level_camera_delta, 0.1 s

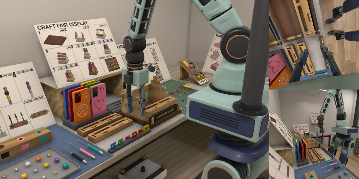R 3 478 1062, 1 100 1, 74 0 -67, 53. Base. Camera 575, 0 34 94, 100 0 0

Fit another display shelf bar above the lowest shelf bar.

R454511492500500501500 B500500500
